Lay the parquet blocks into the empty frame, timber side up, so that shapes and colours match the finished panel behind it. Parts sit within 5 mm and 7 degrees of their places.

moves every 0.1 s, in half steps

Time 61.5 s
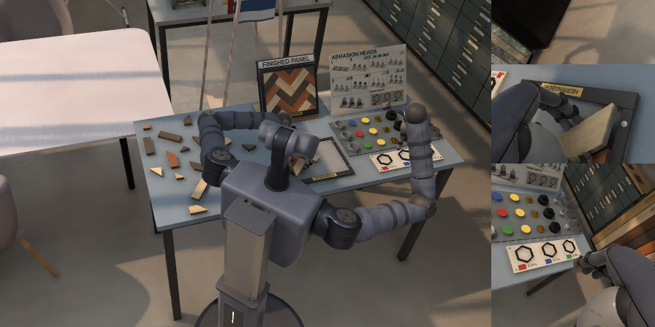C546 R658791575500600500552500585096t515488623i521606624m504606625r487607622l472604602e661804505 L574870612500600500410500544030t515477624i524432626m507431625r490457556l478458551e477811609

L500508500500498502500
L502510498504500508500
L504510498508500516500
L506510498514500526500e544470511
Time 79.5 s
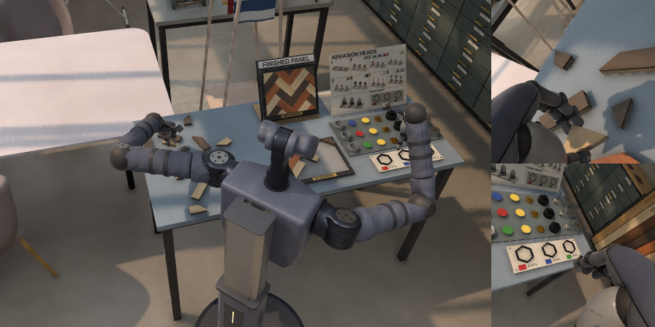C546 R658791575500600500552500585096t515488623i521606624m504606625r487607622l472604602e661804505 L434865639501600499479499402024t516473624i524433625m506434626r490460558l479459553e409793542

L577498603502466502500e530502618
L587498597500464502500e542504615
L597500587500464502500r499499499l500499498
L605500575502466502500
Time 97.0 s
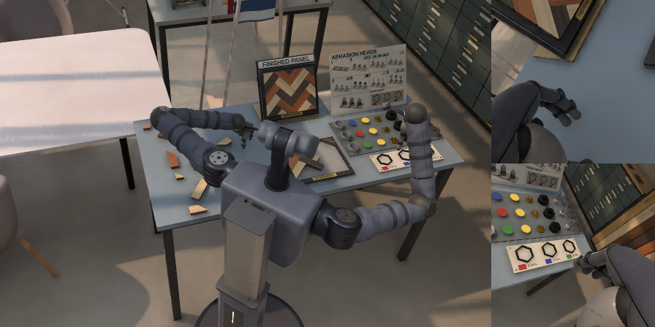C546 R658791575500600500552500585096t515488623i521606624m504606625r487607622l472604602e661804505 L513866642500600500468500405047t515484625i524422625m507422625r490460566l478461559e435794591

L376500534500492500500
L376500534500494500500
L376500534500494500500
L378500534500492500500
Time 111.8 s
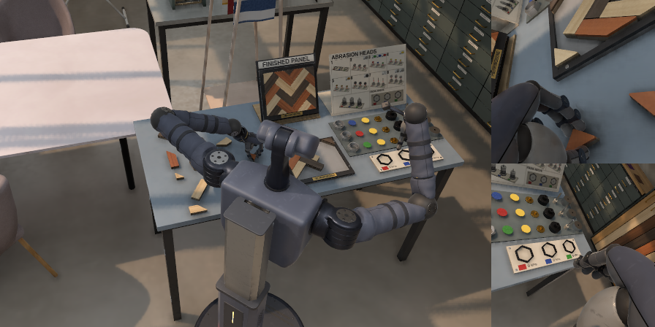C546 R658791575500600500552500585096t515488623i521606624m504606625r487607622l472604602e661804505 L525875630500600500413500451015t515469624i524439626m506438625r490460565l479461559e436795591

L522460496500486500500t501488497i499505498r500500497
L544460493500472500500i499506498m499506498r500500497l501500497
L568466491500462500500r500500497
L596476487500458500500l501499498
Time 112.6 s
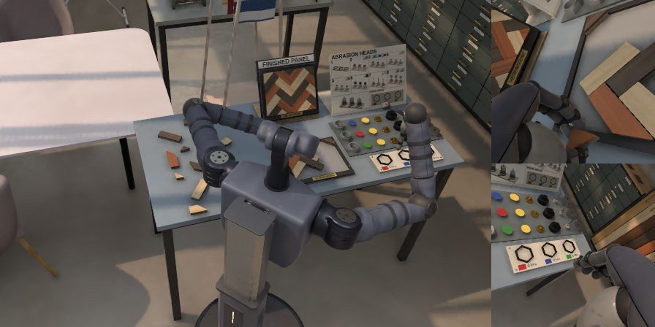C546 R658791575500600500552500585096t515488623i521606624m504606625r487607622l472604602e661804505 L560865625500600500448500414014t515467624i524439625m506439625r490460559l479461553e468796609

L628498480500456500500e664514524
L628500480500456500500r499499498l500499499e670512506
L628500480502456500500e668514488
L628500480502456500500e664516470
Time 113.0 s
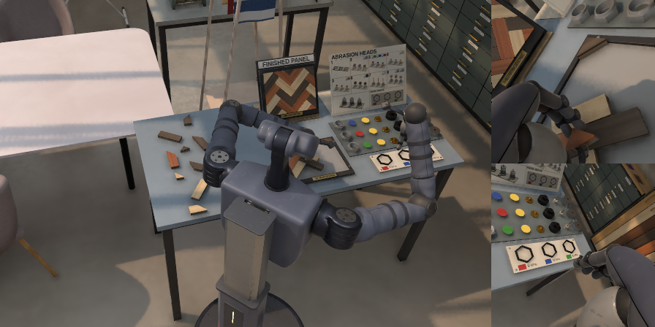C546 R658791575500600500552500585096t515488623i521606624m504606625r487607622l472604602e661804505 L587865621500600500478499402013t515467624i524439625m506439625r490458556l479460552e503799611

L628500480502456500500e659516452
L624500482500458500500r500498499l500499499e651516436
L614502482500458498500
L594506487502460498500e621530414
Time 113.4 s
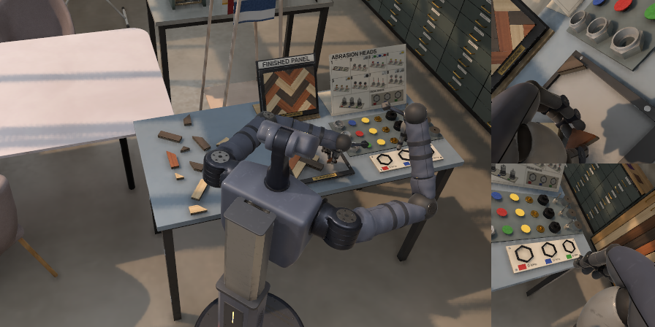C546 R658791575500600500552500585096t515488623i521606624m504606625r487607622l472604602e661804505 L613865618500600499511499401013t515467624i524439625m506439625r490457556l478459551e536803598

L572514489502466500500e599532413
L546520493502476500500
L526516498502484500500
L510510502
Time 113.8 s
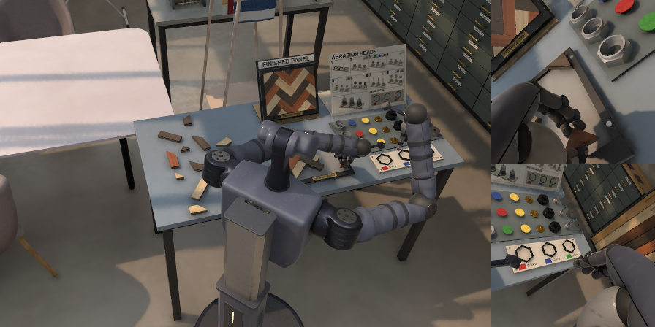C546 R658791575500600500552500585096t515488623i521606624m504606625r487607622l472604602e661804505 L624869616499600500530500405013t515467624i524439625m506439625r490457555l478459551e552808583

hold
hold
hold
L500510502
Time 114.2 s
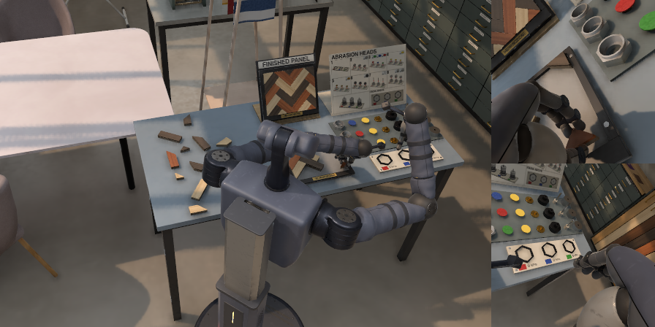C546 R658791575500600500552500586096t515488623i521606624m504606625r487607622l472604602e661804505 L624869616499600500531500405013t515467624i524439625m506439625r490457555l478459551e553808582

L500520502
L500522500
L500516500
L500510498
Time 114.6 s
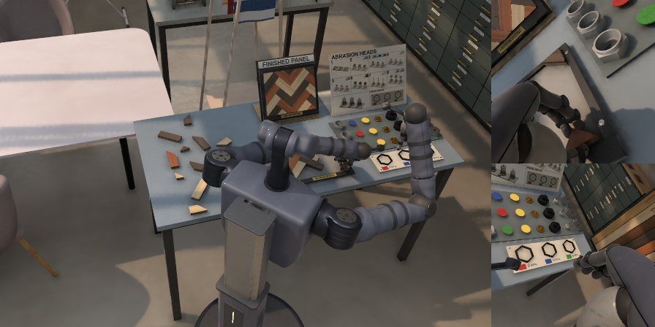C546 R658791575500600500552500585096t515488623i521606624m504606625r487607622l472604602e661804505 L624873616499600500531500405013t515467624i524439625m506439625r490457555l478459551e553810581

L500506498
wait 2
Lt500495499i499503499m500503499
Lt500501500i500501500m500501500
Lt500502500i500498500m500498500
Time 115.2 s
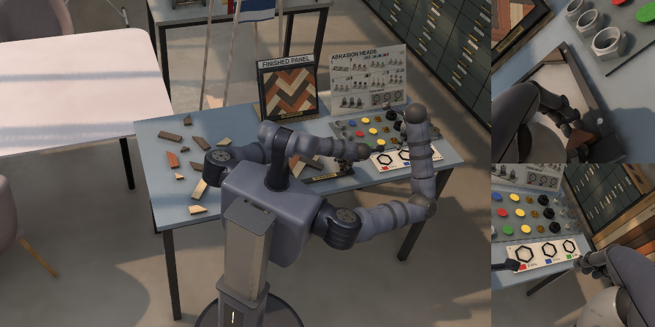C546 R658791575500600500552500585096t515488623i521606624m504606625r487607622l472604602e661804505 L624874616500600500530500405014t515468624i524439625m506439625r490457555l478459551e553811580

Lt500503500i500497500m500497500
Lt500504500i500496500m500496500
Lt500509500i500492500m500492500r500501502l500501501
Lt500518500i500486500m500486500r500504504l501502505
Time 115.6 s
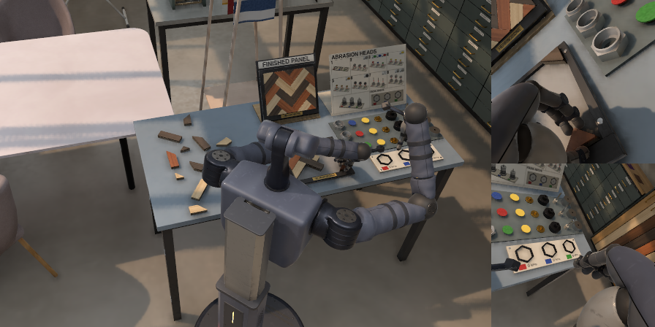C546 R658791575500600500552500585096t515488623i521606624m504606625r487607622l472604602e661804505 L624874616500600500530500405023t515471624i524434625m506434625r490457556l478459551e553811580

Lt500519500r500501505l500501504
Lt500516500r500501503l501502504
Lt500510500r500500506l500501504
L500500500t500499500l501501504
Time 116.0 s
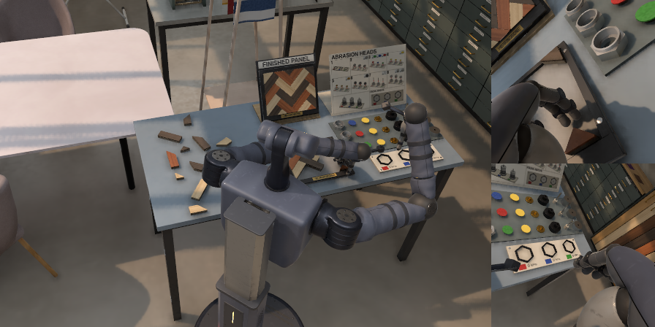C546 R658791575500600500552500585096t515488623i521606624m504606625r487607622l472604602e661804505 L625874616500600500530500405054t515491624i524422625m506422625r490459561l478461556e553811580

Lt500494500l500499503
L500494500r500500502l501500502
L500484500t500496500
L494474498
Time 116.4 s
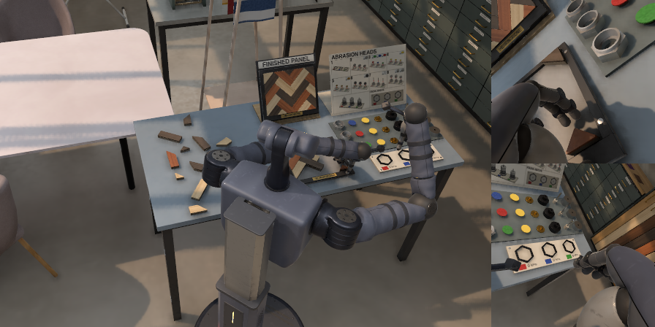C546 R658791575500600500552500585096t515488623i521606624m504606625r487607622l472604602e661804505 L625873616500600500530500405049t515486624i524422625m506422625r490460566l479461560e553810581

L486464498500498500500
L468466496500494500500
L446478493500490500500
L422490489500486500500e433498561
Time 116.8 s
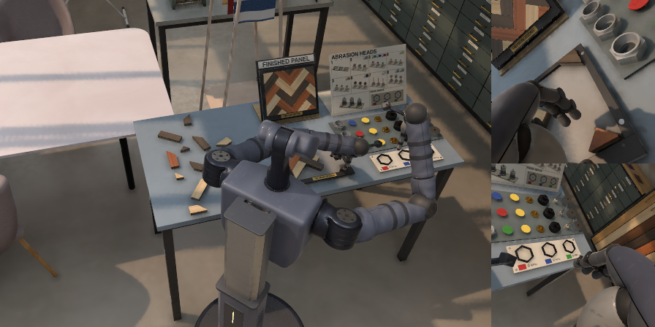C546 R658791575500600500552500586096t515488623i521606624m504606625r487607622l472604602e661804505 L618866615500600500534500406048t515485624i524422625m506422625r490460566l479461560e547808589

L398498485498486500500e417504567
L382500484498486500500e407504565
L376500482498486500500e409480559
L374502480500486502500e415454551
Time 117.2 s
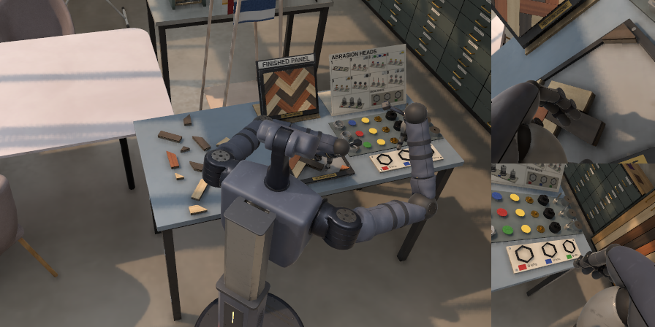C546 R658791575500600500552500586096t515488623i521606624m504606625r487607622l472604602e661804505 L595866611501600501543500410048t515485624i524422625m506422625r490460566l479461560e527807602

L376502480498486502500e419438543
L376502480498484502500e426428533
L376500482498484502500e420444527
L374500482498486502500e412472523
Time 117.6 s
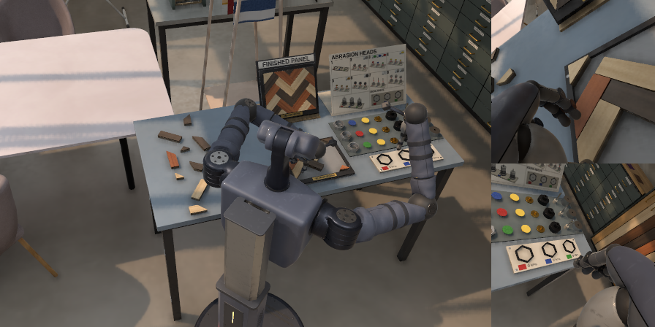C546 R658791575500600500552500585096t515488623i521606624m504606625r487607622l472604602e661804505 L569866607501600501553500415048t515485624i524422625m506422625r490460566l479461560e510794610

L374500482498486502500e404492517
L378504482498484502500e406500511
L384506482498484502500e408502505
L400512483498486502500e420506499
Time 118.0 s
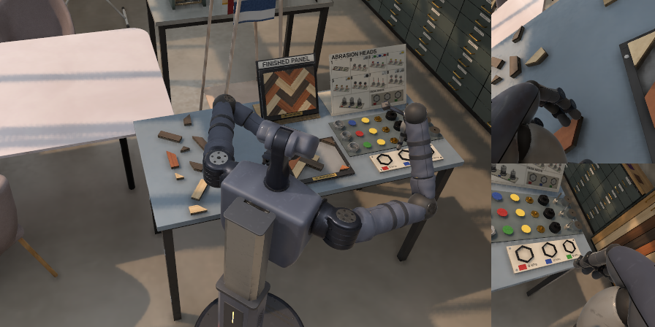C546 R658791575500600500552500586096t515488623i521606624m504606625r487607622l472604602e661804506 L543867603501600500561500421048t515485624i524422625m506422625r490460566l479461560e490793612

L420518487500488502500e436510497
L442522491500490502500e456510497
L464520495
L482516496498496500500
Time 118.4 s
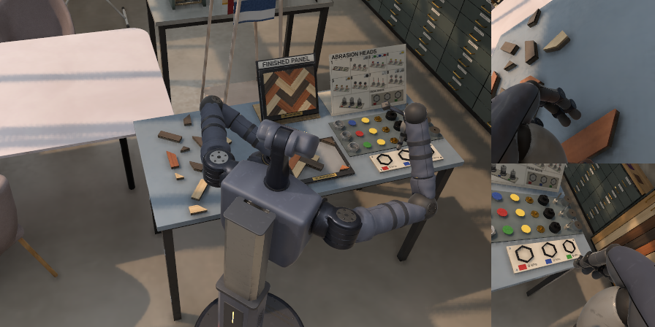C546 R658791575500600500552500585096t515488623i521606624m504606625r487607622l472604602e661804505 L530870601500600500566500425048t515485624i524422625m506422625r490460566l479461560e480795611

hold
L498502500
hold
hold
L500512502
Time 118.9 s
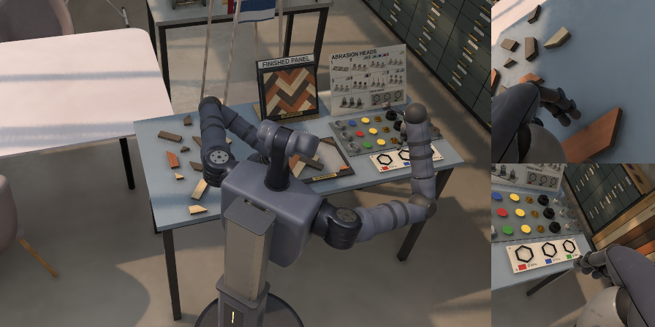C546 R658791575500600500552500585096t515488623i521606624m504606625r487607622l472604602e661804505 L529872601501600500567499426048t515485624i524422625m506422625r490460566l479461560e479796611

L500524502
L500526502
L500518500
L500508500
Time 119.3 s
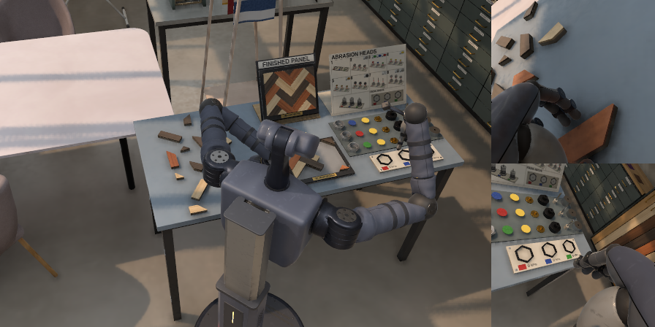C546 R658791575500600500552500585096t515488623i521606624m504606625r487607622l472604602e661804505 L529876601500600500567499426048t515485624i524422625m506422625r490460566l479461560e479798611

hold
hold
Lt500496500i500504500m501504500
Li500505500m501505500
Lt500496500i500505500
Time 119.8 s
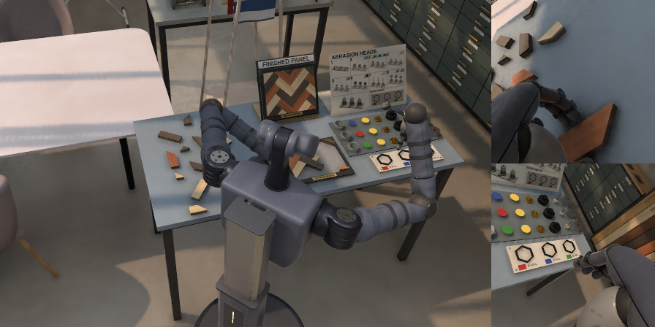C546 R658791575500600500552500585096t515488623i521606624m504606625r487607622l472604602e661804505 L529876601500600500567499426043t515482624i524425625m507425625r490460566l479461560e479798611

Lt500496500i500505500m500505500
Li500505500m500505500
Lt500497500i500505500m500505500
Lt500496500i500505500m500505500
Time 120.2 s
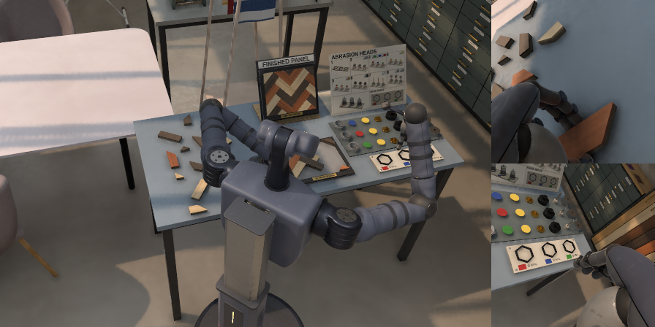C546 R658791575500600500552500585096t515488623i521606624m504606625r487607622l472604602e661804505 L529876601500600500567499426034t515479624i524430625m507430625r490460566l479461560e479798611

Lt500501500i499500500m500505500
Lt500495499i499502499m500502499
Lt501488498i499505499m499504498r500500497l500500498
Lt501481496i499508498m499506497l501500497
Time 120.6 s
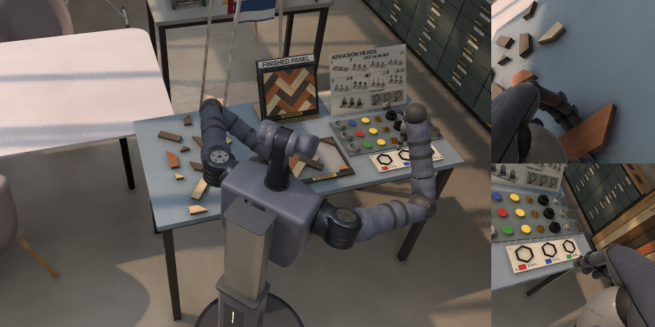C546 R658791575500600500552500585096t515488623i521606624m504606625r487607622l472604602e661804505 L529876601500600500567499426032t515478624i523432625m506432625r490460564l479461559e479798611

L500492500t501483496r500500497
L502482500500502500500t501483496i499509498m500509497r500500497l501499497
L508468500500508500500r500500497
L518460502502518502500i499510498l500500498
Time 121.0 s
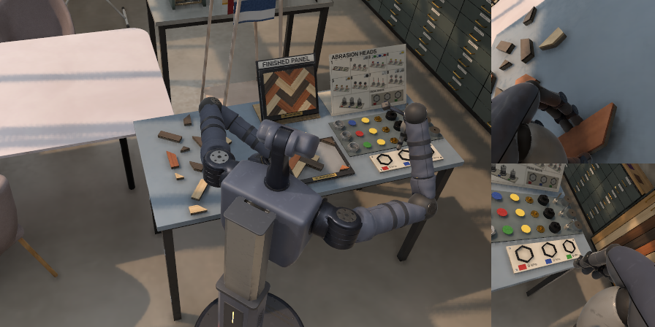C546 R658791575500600500552500585096t515488623i521606624m504606625r487607622l472604602e661804505 L531872601500600500564499423031t515477624i523432625m506432625r490460561l479461555e479797611

L538458505502532500500r500500497l500500498
L558466509500544500500e524466504
L580478513500550500500r500499497l500499498e544468503
L598488517500550500500
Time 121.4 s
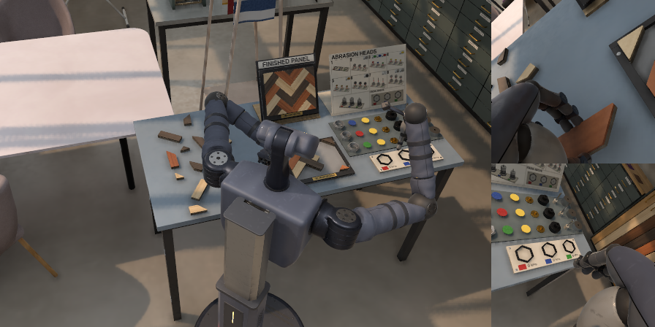C546 R658791575500600500552500585096t515488623i521606624m504606625r487607622l472604602e661804505 L544866604500600500536500407030t515478624i523432626m507432625r490459558l479460553e485790612

L608494516500550500500
L610498516500550500500r499499499l500499499
L610500516500552498500e552490497
L608500516500552498500e550492495
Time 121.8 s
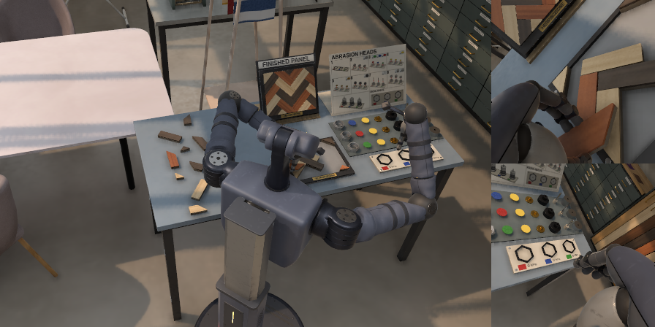C546 R658791575500600500552500585096t515488623i521606624m504606625r487607622l472604602e661804505 L568865607499600500500500400030t515478624i523432626m507432625r490458557l478459552e497788612

L602500517500550498500r500499499l500499499e546494493
L596502517500550498500e540498493
L580508515500546498500e528502496
L562514509500540498500
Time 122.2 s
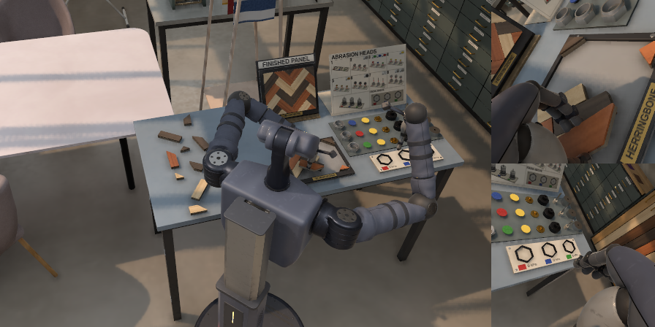C546 R658791575500600500552500585096t515488623i521606624m504606625r487607622l472604602e661804505 L587866610499600500465499406030t515478624i523432626m507432625r490458556l478458551e506787611

L540518505500530498500
L522516504500518498500
L508512502500508498500
hold
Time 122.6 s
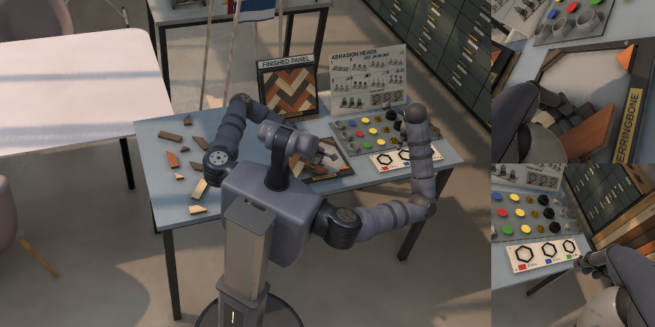C546 R658791575500600500552500585096t515488623i521606624m504606625r487607622l472604602e661804505 L591869611500600500454500411030t515478624i523432626m507432625r490458556l478458551e508789610

hold
hold
L500502498500502498500
L500506498
L500508498500502500500
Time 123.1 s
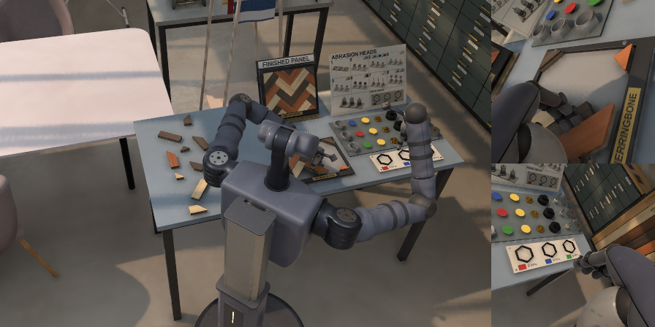C546 R658791575500600500552500585096t515488623i521606624m504606625r487607622l472604602e661804505 L591870611501600500453500411030t515478624i523432626m507432625r490458556l478458551e507790610

L500508500502500500500
L500508500508500496500
L498510498516500492500
L496510496526500488500
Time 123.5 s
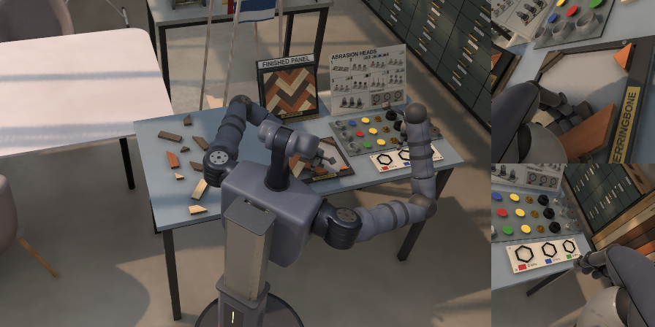C546 R658791575500600500552500585096t515488623i521606624m504606625r487607622l472604602e661804505 L591872611503600506453507412030t515478624i523432626m507432625r490458556l478458551e508792610

L496508492530500486500e510516498
L498504494520500490500
L500502498508500496500
L500500500
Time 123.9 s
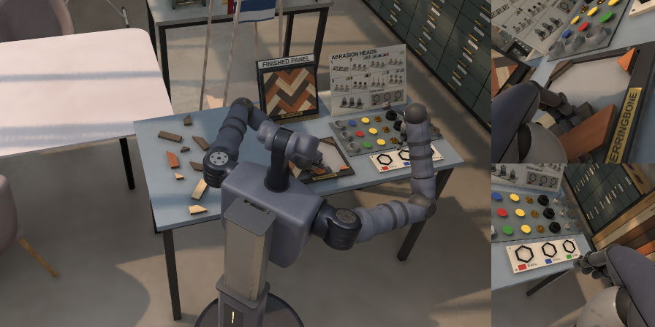C546 R658791575500600500552500586096t515488623i521606624m504606625r487607622l472604602e661804506 L591873611510597520454523414030t515478624i523432626m507432625r490458556l478458551e509795610

hold
Lt501487497i500507498m500506498
Lt500496499i500502499m500502499
Lt500501500i500499500m500499500
